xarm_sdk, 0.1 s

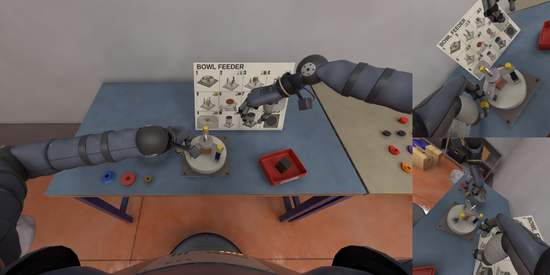R 522 -163 218, 0 1 -100, 17 99 1, 31, tips 15 24 125, 23 70 125, 7 70 125, -10 40 66, -21 39 59. L 448 80 140, 0 0 -100, -94 34 0, 9, tips 15 -32 124, 24 -56 125, 6 -56 125, -10 -42 56, -22 -42 51. Base. Head 0 55. Camera 122 0 679, 57 0 -82, 0 -100 0
right.set_servo_cartesian([521.8, -163.1, 217.9, 179.6, -0.1, 170.1])
right.set_gripper_position(272)
right.move_thumb(15.5, 23.9, 124.5)
right.move_index(23.4, 69.7, 125.3)
right.move_middle(6.6, 69.7, 124.9)
right.move_ring(-9.5, 40.0, 65.9)
right.move_little(-20.9, 38.9, 59.3)
left.set_servo_cartesian([447.7, 79.6, 140.4, 179.9, 0.1, -109.7])
left.set_gripper_position(78)
left.move_thumb(15.5, -32.1, 123.9)
left.move_index(23.6, -55.9, 125.3)
left.move_middle(5.6, -55.8, 124.8)
left.move_ring(-9.8, -42.0, 56.2)
left.move_little(-21.8, -41.5, 50.7)
base.move(0.0, 0.0, 0.0)
head.move(-0.1, 54.9)

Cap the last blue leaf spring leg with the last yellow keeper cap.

right.set_servo_cartesian([522.0, -163.1, 217.8, 179.6, -0.1, 170.1])
right.set_gripper_position(271)
right.move_thumb(15.6, 24.2, 124.5)
right.move_index(23.3, 69.2, 125.3)
right.move_ring(-9.6, 40.1, 65.8)
right.move_little(-21.0, 39.4, 59.1)
left.set_servo_cartesian([466.9, 57.5, 144.3, 179.9, 0.2, -109.8])
left.set_gripper_position(0)
left.move_thumb(17.0, -47.8, 118.8)
left.move_index(21.7, -47.2, 122.0)
left.move_middle(5.4, -49.1, 121.8)
left.move_ring(-9.9, -42.3, 55.9)
left.move_little(-21.4, -41.6, 50.6)
base.move(-0.1, 0.0, 0.0)
